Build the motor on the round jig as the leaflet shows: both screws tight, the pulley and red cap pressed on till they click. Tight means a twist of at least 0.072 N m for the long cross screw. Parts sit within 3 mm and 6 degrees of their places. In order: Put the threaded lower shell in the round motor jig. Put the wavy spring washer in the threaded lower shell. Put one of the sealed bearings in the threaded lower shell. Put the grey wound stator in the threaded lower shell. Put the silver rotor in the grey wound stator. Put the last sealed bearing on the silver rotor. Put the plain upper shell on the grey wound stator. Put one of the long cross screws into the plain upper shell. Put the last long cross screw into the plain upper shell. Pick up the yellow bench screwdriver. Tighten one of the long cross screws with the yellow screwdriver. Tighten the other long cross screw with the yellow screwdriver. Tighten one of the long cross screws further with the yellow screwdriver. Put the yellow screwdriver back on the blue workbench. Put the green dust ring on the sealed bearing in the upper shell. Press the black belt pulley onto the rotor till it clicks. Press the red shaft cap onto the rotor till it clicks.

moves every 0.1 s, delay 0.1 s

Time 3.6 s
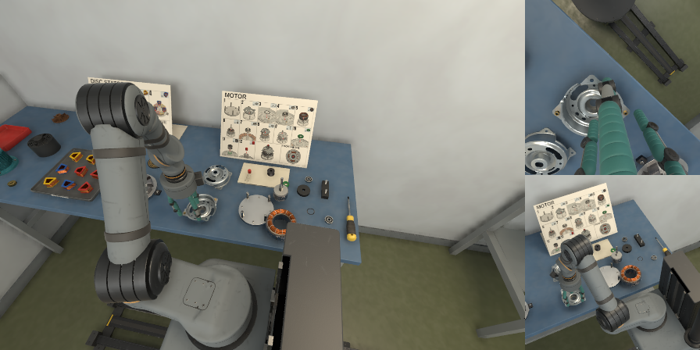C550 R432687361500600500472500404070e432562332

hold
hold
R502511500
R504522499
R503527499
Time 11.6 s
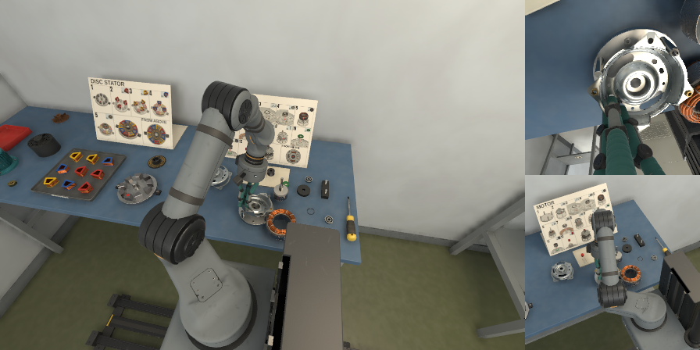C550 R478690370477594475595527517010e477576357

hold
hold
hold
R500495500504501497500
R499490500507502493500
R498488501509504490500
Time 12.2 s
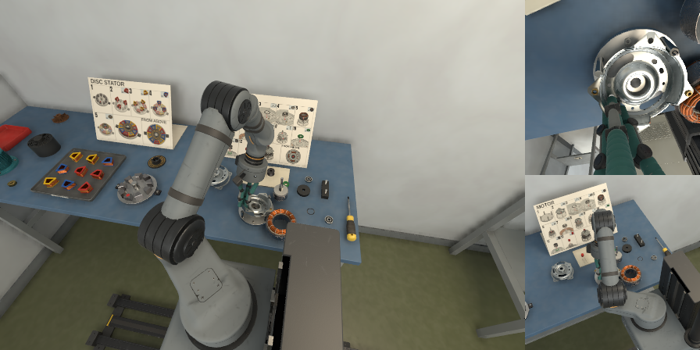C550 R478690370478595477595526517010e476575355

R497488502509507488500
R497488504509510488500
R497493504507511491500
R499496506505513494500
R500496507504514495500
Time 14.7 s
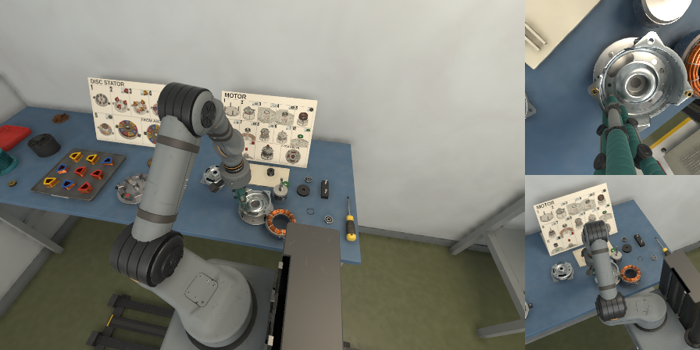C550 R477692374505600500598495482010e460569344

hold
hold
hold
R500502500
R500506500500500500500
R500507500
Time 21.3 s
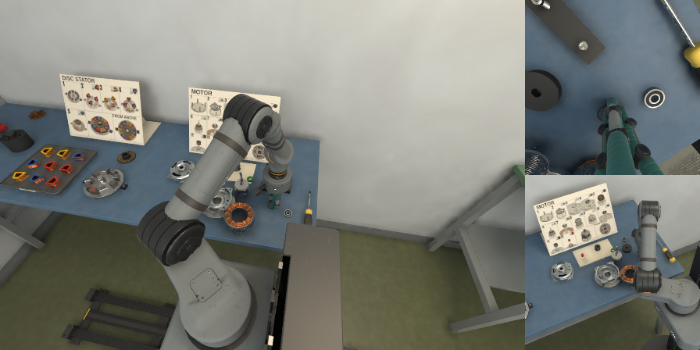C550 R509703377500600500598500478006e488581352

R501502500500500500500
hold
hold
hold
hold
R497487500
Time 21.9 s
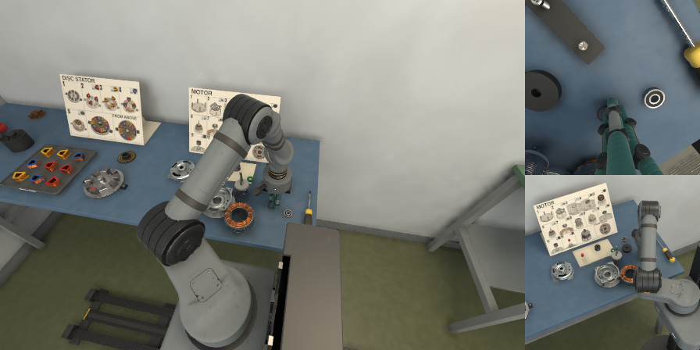C550 R509703377500600500598500478005e488581352

R490471500
R473463500
R456463500499499500500
R445470501
R440478502499499500500
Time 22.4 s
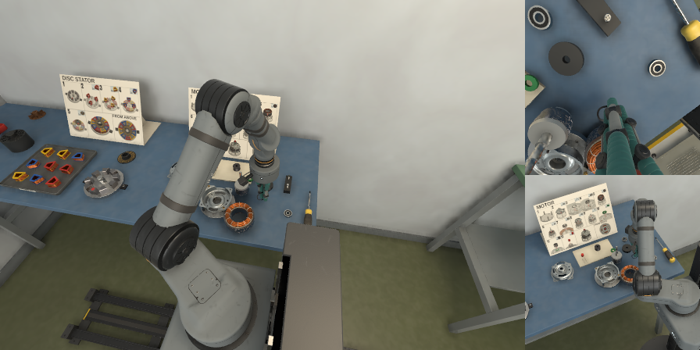C550 R495687378501600500598499479005e476570347

R438485501
R437491501500499501500
R438500501
R443510501500499501500
R462520501
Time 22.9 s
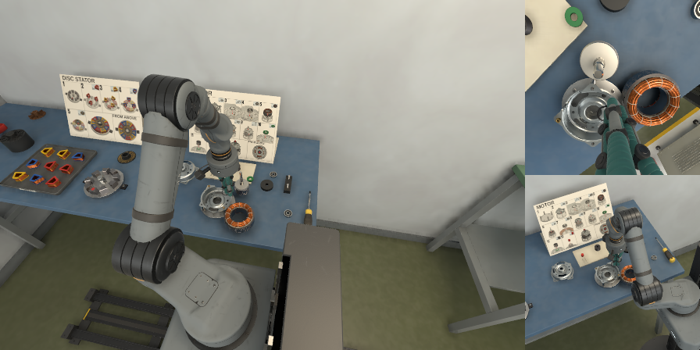C550 R462683379501600500598499481005e453564342

R483524501
R496516500
hold
R500500499
hold
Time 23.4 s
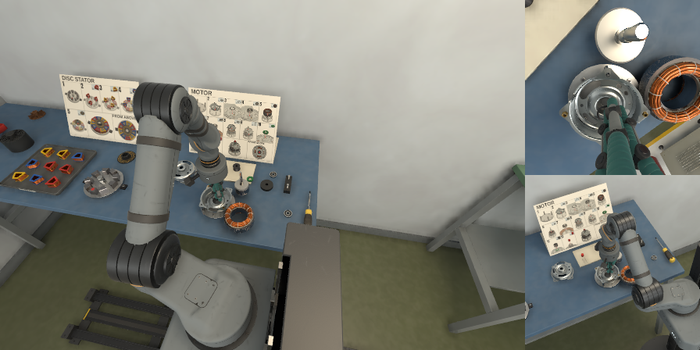C550 R454690379500600500598500481005e447569345

hold
hold
R501505501
R502510501
R501512501
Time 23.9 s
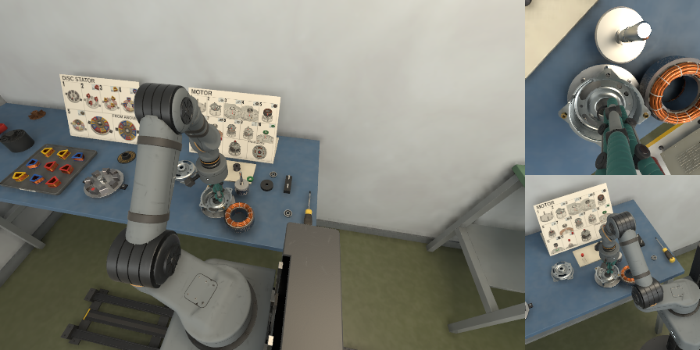C550 R455692379500600500598500481005e447570346

R500510500
R500506500
hold
hold
R500500500500500500514
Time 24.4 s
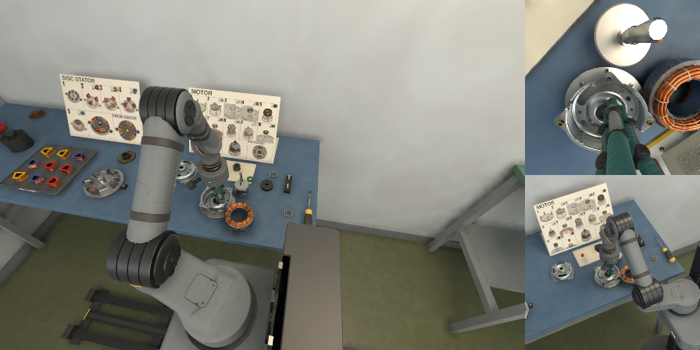C550 R455695379500600500598500481005e448573348

R500500500500500500506
hold
hold
hold
hold
R500493500
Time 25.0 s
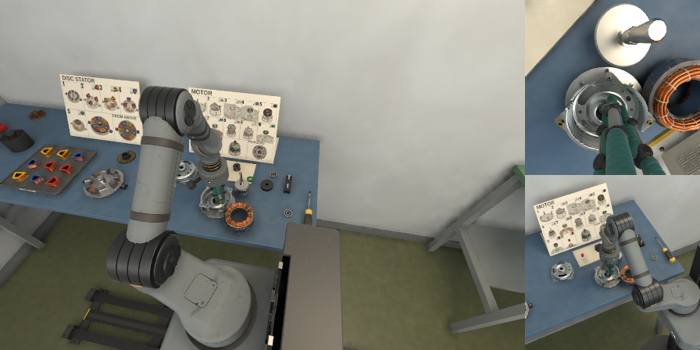C550 R455695379500600500598500481012e448572348

R500484500
R500477500
R503475499
R517479498
R533485495499500500530
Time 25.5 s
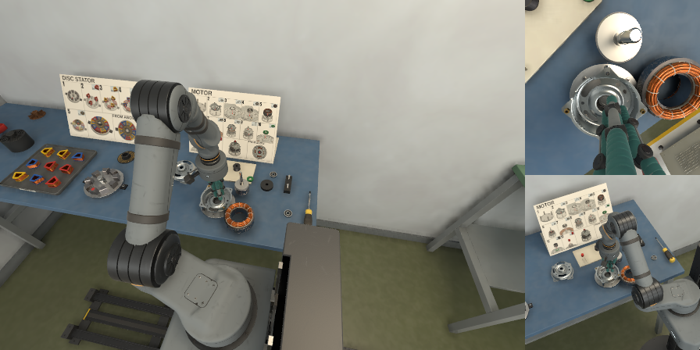C550 R455686379500600500598500481012e448566343

R548493493
R558499491500501500500
R562503490
R562505489499501500500
R561508490
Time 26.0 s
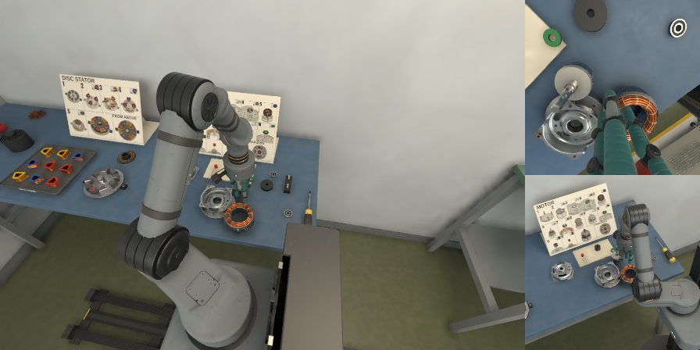C550 R481683375500600500598500481035e464563341

R560510490500501499500
R559512490500502499500
R555514491
R542516493
R528516495
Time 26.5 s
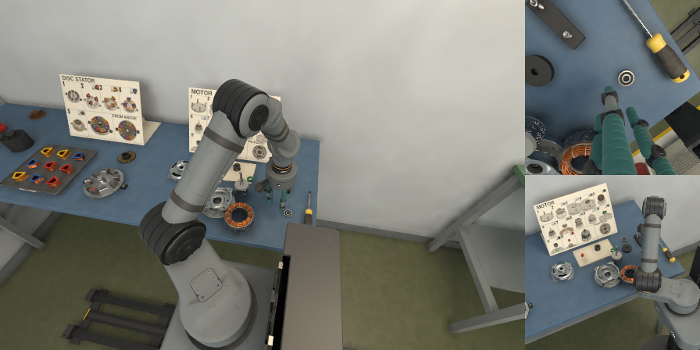C550 R514689369499600500598501478042e487569343

R513510497
hold
R500500500
hold
R500502501
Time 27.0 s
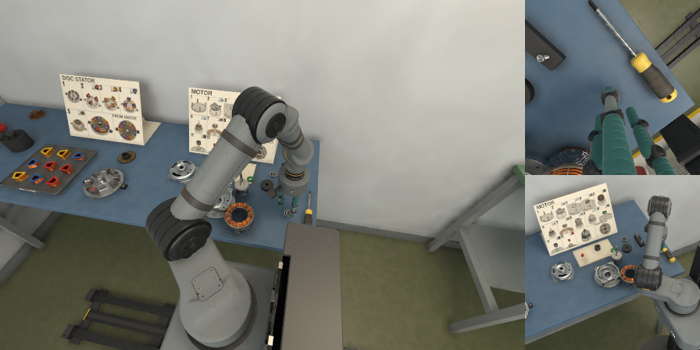C550 R521693367500600500598500478042e494573344

R500511501
R500519500
R499520500
R500515500
R500507500
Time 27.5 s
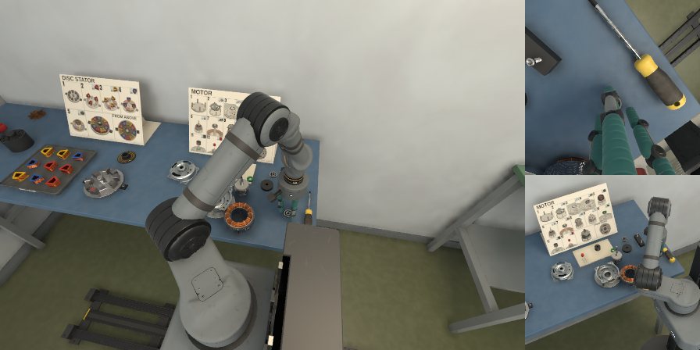C550 R521700367500600499598500478042e496577346

R500502500
hold
R500500500501500500473
hold
R500500500500500500500
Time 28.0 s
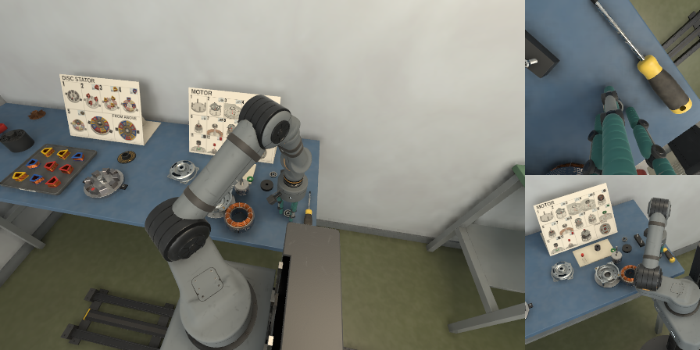C550 R521702367500600500598500478041e497579346

hold
hold
hold
hold
hold
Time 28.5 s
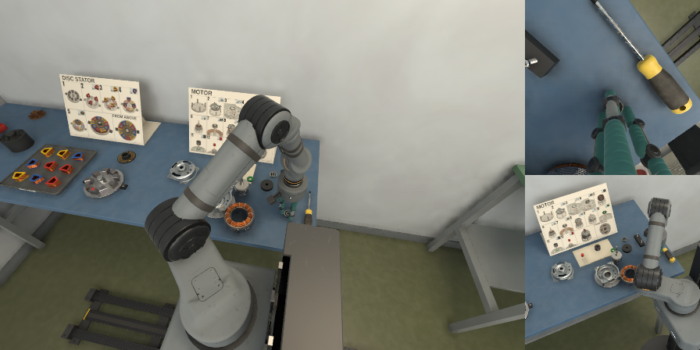C550 R521702367500600500598500478030e497579346

hold
hold
R495485501
R487470503
R468466505
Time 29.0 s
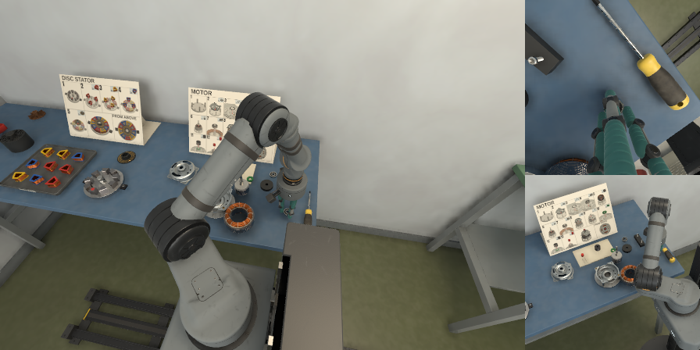C550 R520697367500600500598500478029e495577345

R451470507
R442477509499499500500
R438483510
R438488511500499501500
R436491510500499501500
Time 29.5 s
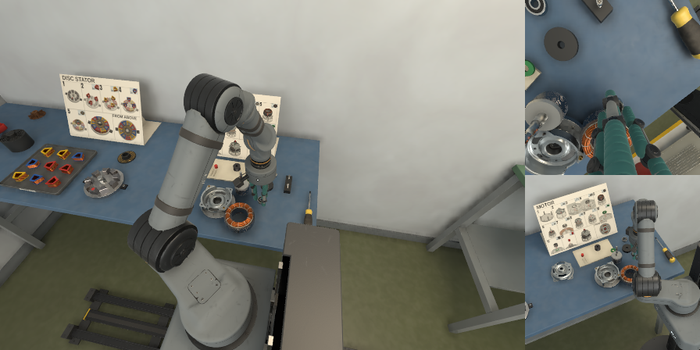C550 R492684373501600500598499479029e473565342

R437494510
R437498511500499500500
R439503511
R445509509500499501500
R465518505
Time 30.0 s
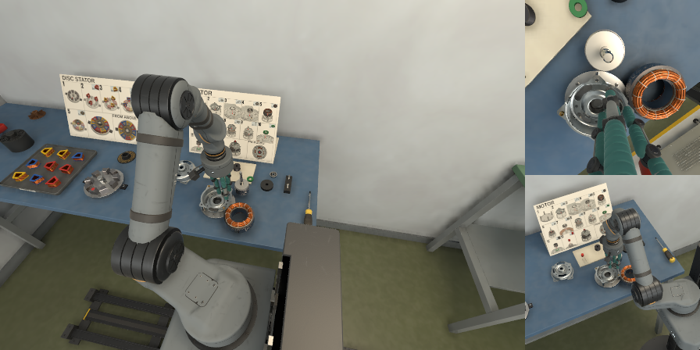C550 R458683379501600499598498481030e450564342

R486523503
R497516501
R501505500501500501500
hold
hold
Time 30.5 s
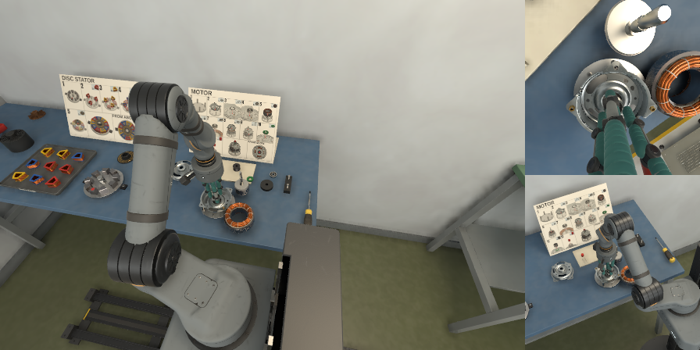C550 R451690380500600500598500481029e445569346

R500505501
R500510501
R500511500
R500510499
hold
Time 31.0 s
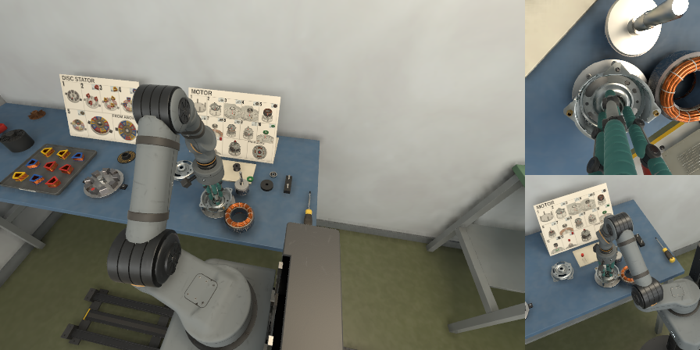C550 R451694380500600500598500481029e445571347

R500501500
hold
hold
R500500500500500500515
R500500500500500500508
hold
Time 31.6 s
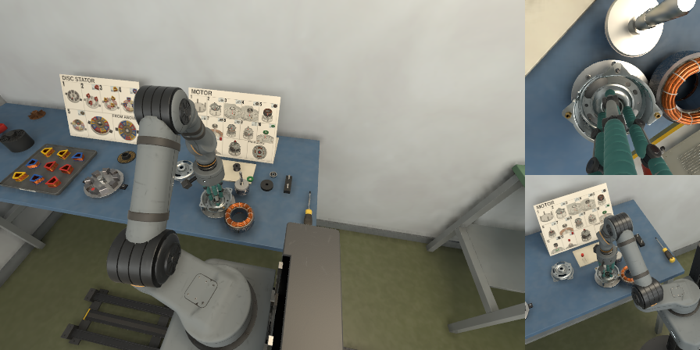C550 R451695380500600500598500481034e446572348

hold
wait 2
R500492500
R500483500
R500477500
R502475499
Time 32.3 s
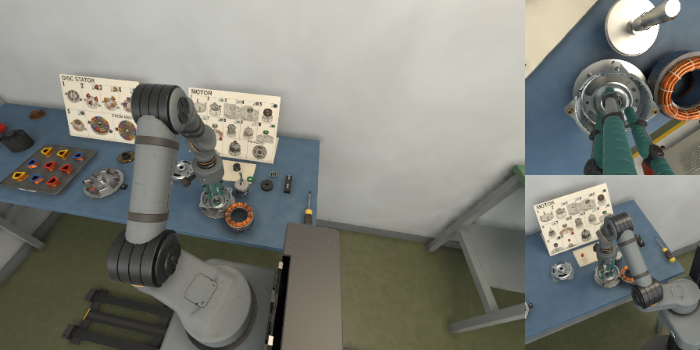C550 R451691380500600500598500481038e445570346

R509480493500498500500
R518488486500496500540
R528495477499494500540
R534499472499493500540
R535502471499492500540
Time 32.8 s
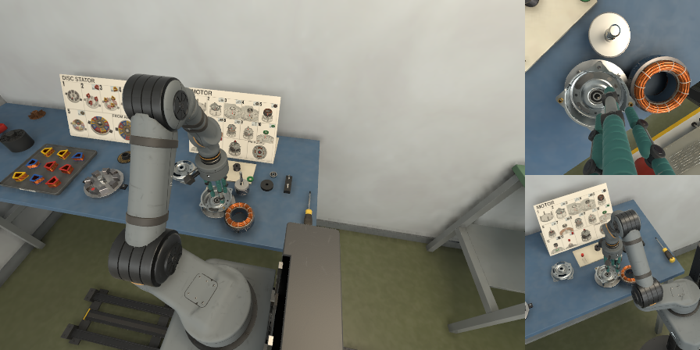C550 R458682374500600500599500487043e449562339

R533503473499492499540e518498488
R526502478499495499540e514498489
R517501484500497499540
R509501493500499499540
R503500499499500500540
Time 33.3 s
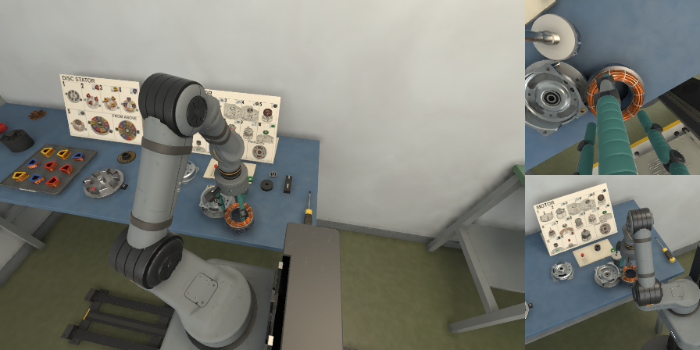C550 R473683360500600501600500499086e459559333

R500500500499500500533
hold
hold
hold
hold
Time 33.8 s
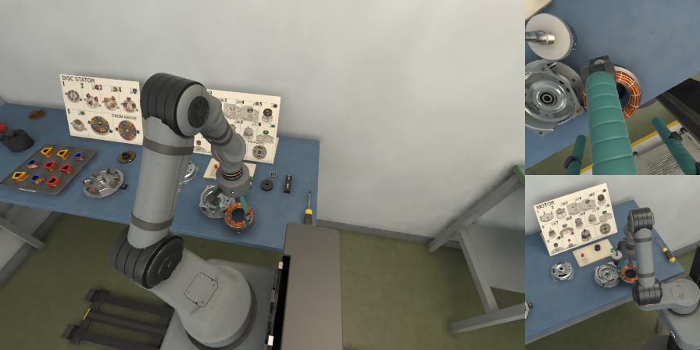C550 R474683360500600500600500499128e459559333

R500511500
R501522500
R501526500
R500525500
R499521500
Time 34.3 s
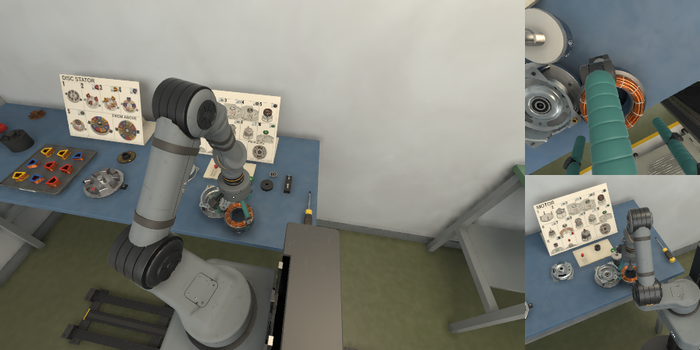C550 R474691360500600500600500499128e462565337

R500515500
R500507500
R500502500
hold
hold
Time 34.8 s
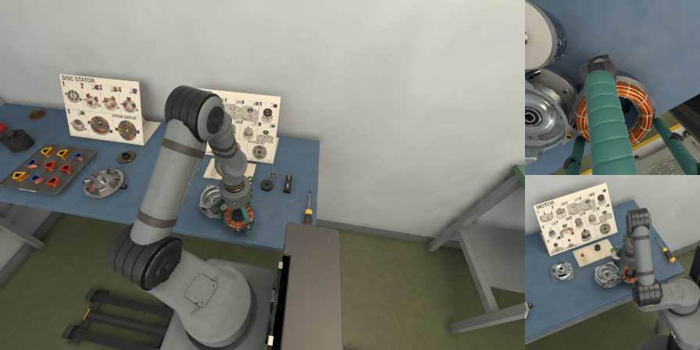C550 R474698360500600500600500499128e463570341

R500500500500500500460
R500500500500500500460
R500500500500500500460
R500500500500500500460
R500500499500500500466
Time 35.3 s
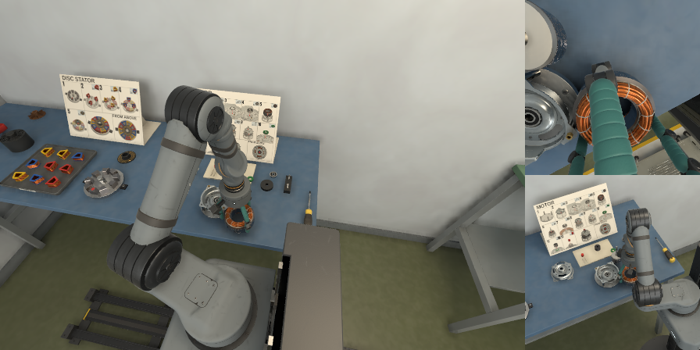C550 R474698360500600500600500499114e463570341

hold
hold
hold
hold
hold
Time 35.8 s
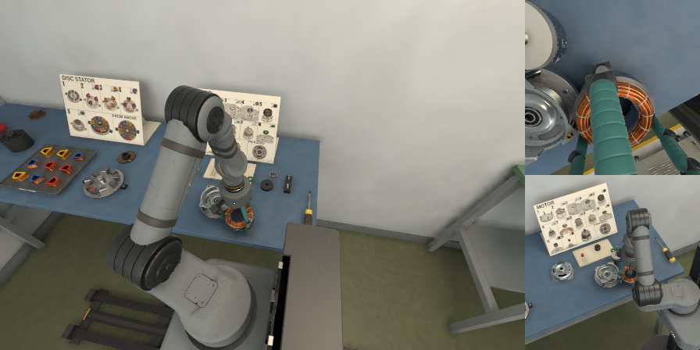C550 R474698360500600500600500499113e463570341

R504498498
R507494497
R508484497
R505471499
R501455501
R496451504500501499500
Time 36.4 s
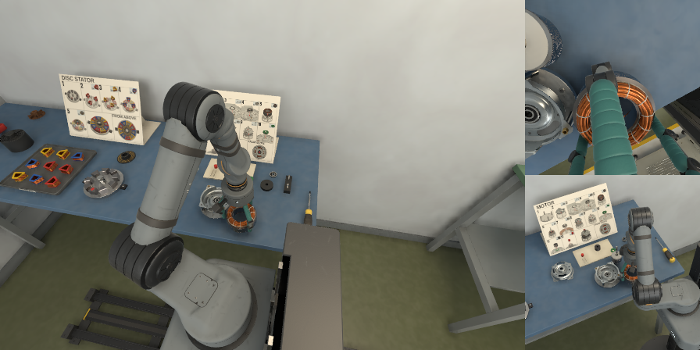C550 R476693358500600500600500499113e464565337

R484465514500504500500
R470481524500506500500
R462491531501507500500
R459495531501507500500
R462496528501506500500
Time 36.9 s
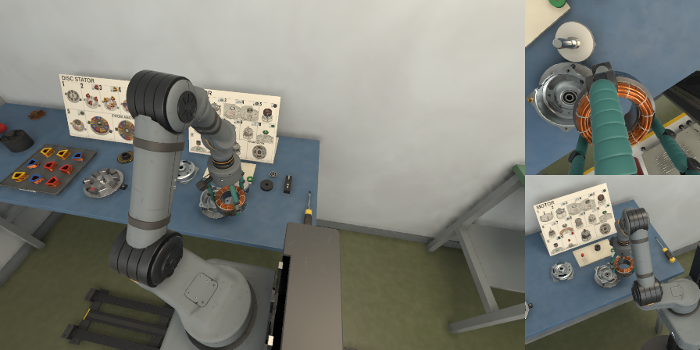C551 R465679368500600499600500490113e453559334

R467497526502505500500
R479504518502504501500
R490510508
R498506502
R501498500501500500500
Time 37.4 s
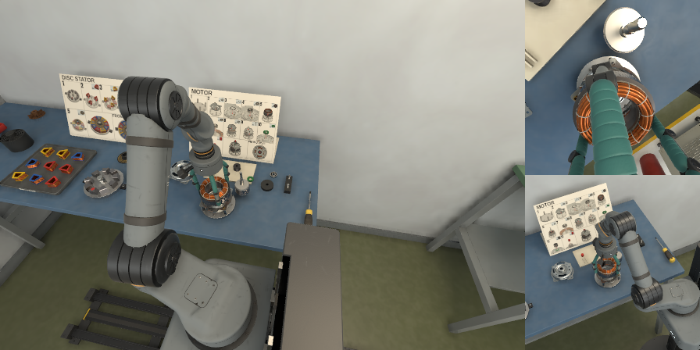C551 R451683379500600499598499481113e445565341

hold
hold
R501500499
R501505499
R500507499
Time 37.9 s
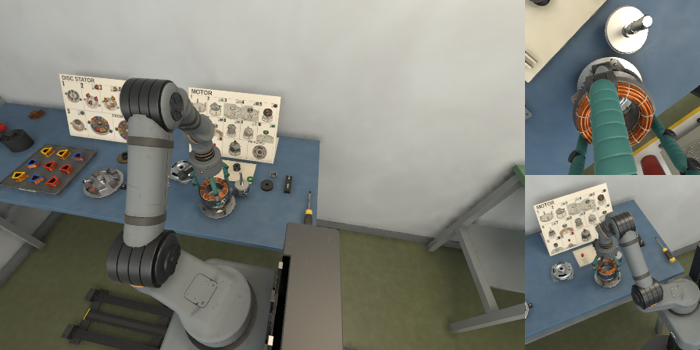C550 R451684380501600500598499481113e445566342

R500505499
R501501499
hold
hold
hold
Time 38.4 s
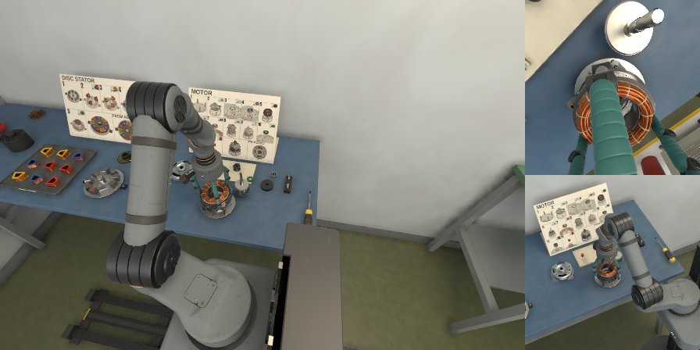C550 R451688380500600500598500481113e445568344

R500501499500500500514
R500501499500500500513
hold
hold
hold
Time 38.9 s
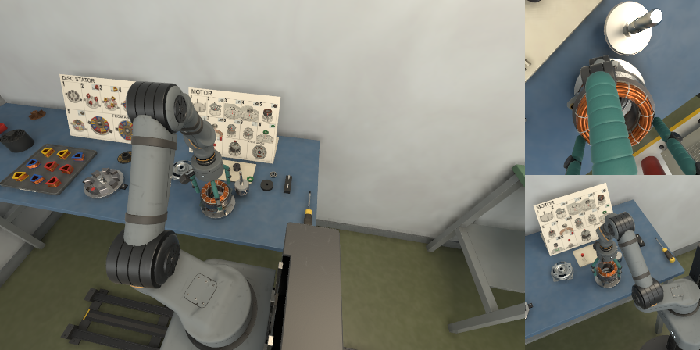C550 R451688380500600500598500481126e445568344

hold
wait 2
R500491500
R500482500
R500475500
R501472500
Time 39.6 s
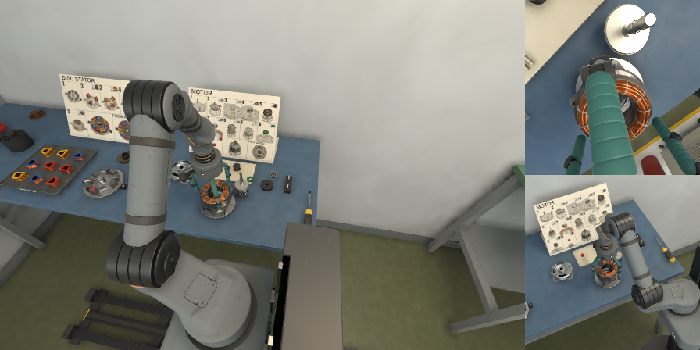C550 R451685380500600500598500481126e445566342

R503470502
R509469505500501500460
R522469512500501500460
R533471519499502500460
R540481522499502500460
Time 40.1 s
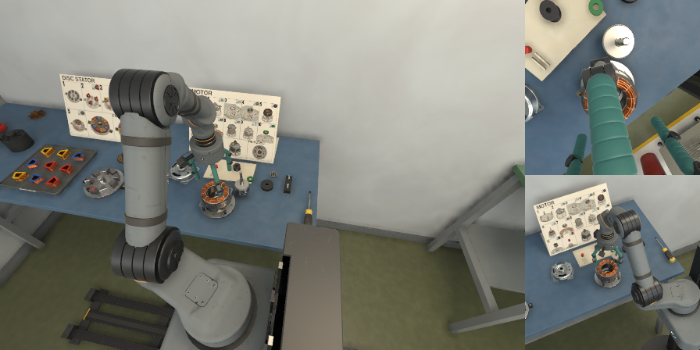C550 R456668382501600501598500481120e447558336

R541490523499501500460
R534496518499501500460
R523499513500501500460
R512500507501501500460
R504500502501500500460
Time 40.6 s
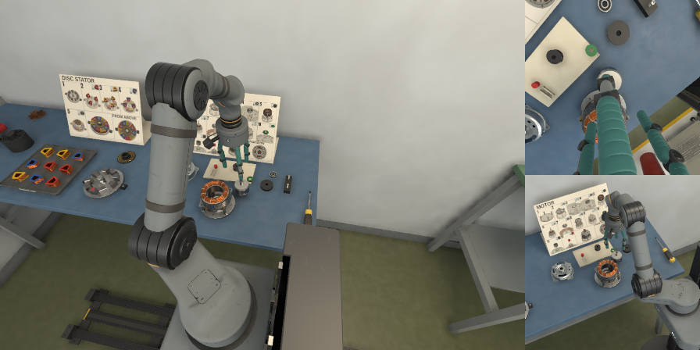C550 R474662392500600499598500478076e458560344

R500500500500500500460
R500500500500500500466
R500500500
hold
hold
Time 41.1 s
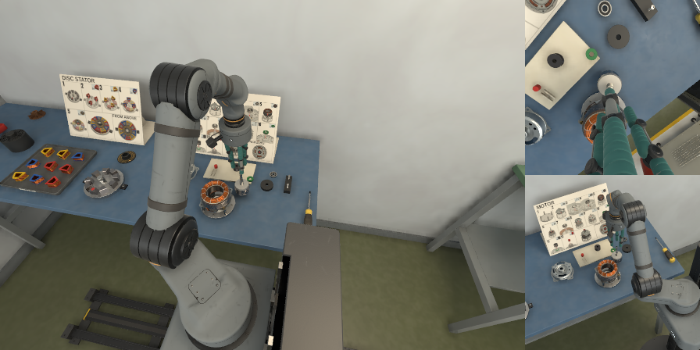C550 R475662393500600500598500478031e459560344

hold
hold
R500510500
R501519500
R501523501
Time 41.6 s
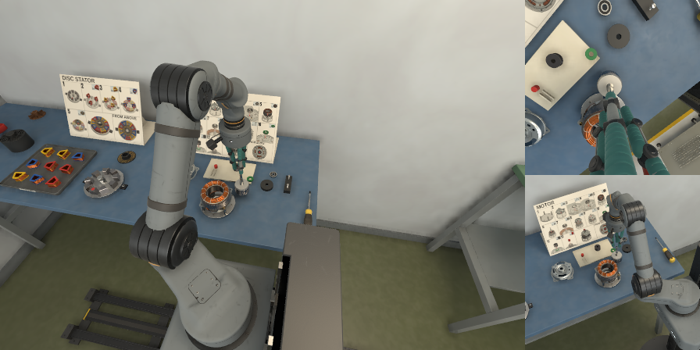C550 R475665393500600500598500478024e459560345

R500523501
R500519500
R500513499
R500506500
hold
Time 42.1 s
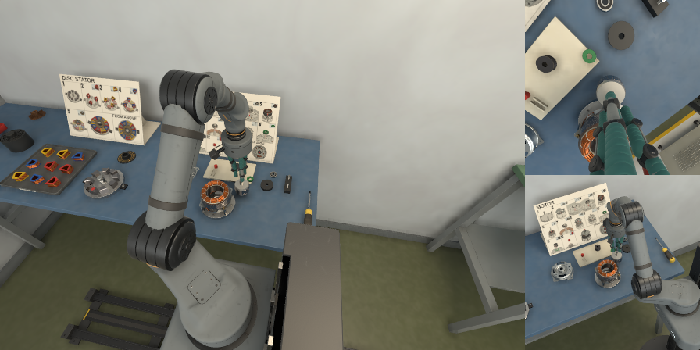C550 R476675393500600500598500478024e460565349

R500500500
R500500500500500500476
hold
hold
hold
hold
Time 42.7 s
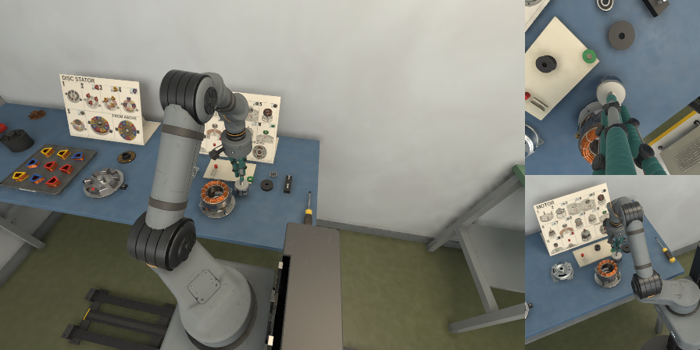C550 R476675393500600500598500478011e460565349

hold
hold
hold
hold
hold
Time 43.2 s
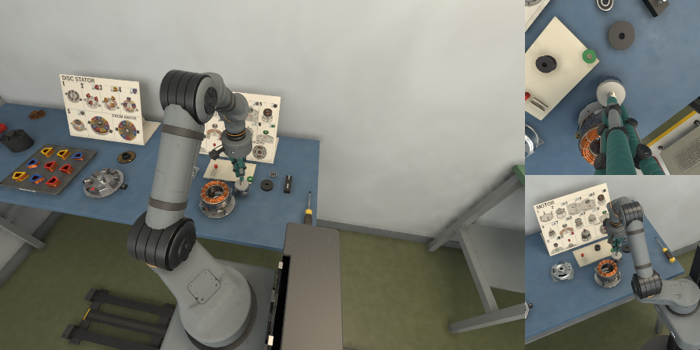C550 R476675393500600500598500478009e460565349

R500494500
R500488500
R500481500
R500476500
R500467500
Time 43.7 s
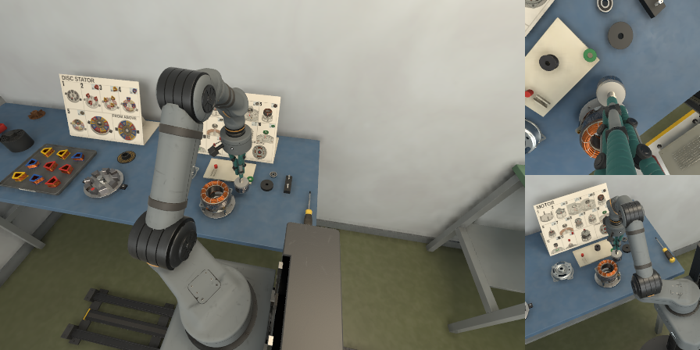C550 R475670392500600499598500478009e460564347

R500460500
R498450499
R496442497500499500500
R492437495
R486441492500499500500
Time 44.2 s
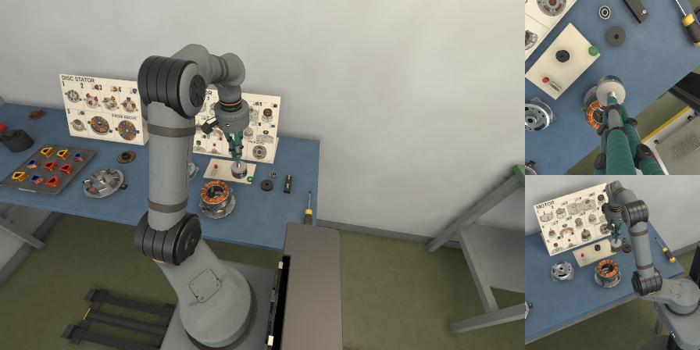C550 R474644392500600500598500479009e457555339

R473458486500499500500
R462479479500499500500
R458509477
R463533480499499500500
R474543486
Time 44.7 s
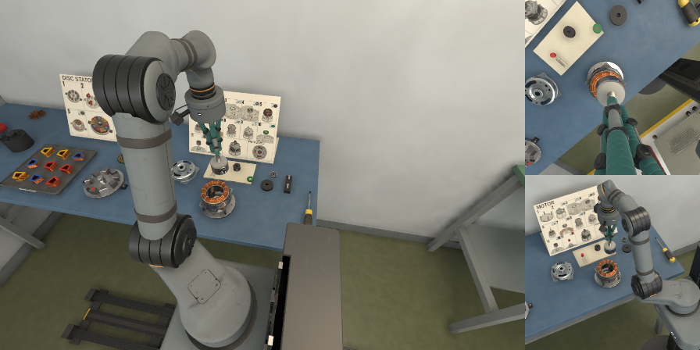C550 R457635383500600500598500481009e449549327

R486541492
R494534495500500501500
R498525497
R500512499
hold
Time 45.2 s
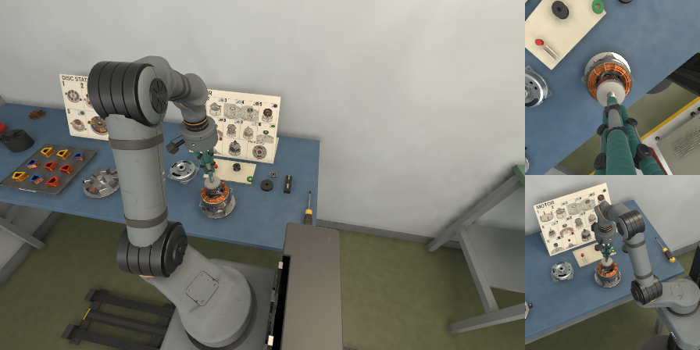C550 R451656380500600500598500481009e444552329

hold
hold
R500503500
R500510500
R500513499500500500500
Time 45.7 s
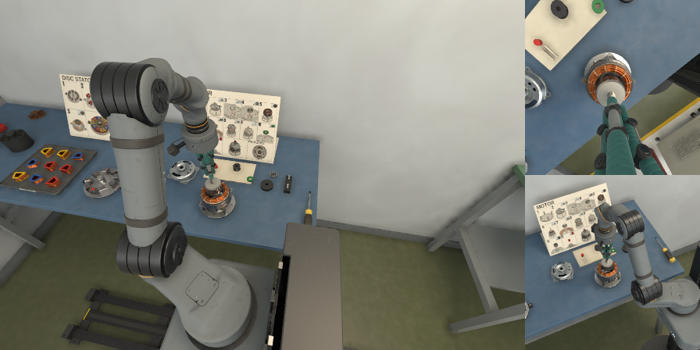C550 R451657380500600500598500481009e444553330

R501513499501500500500
R501512498
R500511498500500501500
R500509499
R500507500
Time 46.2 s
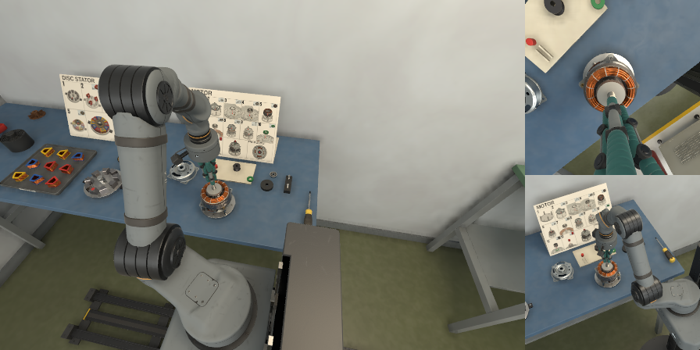C550 R451666379499600501598501481009e445555333

R500502500
hold
hold
hold
R500502500500500499500
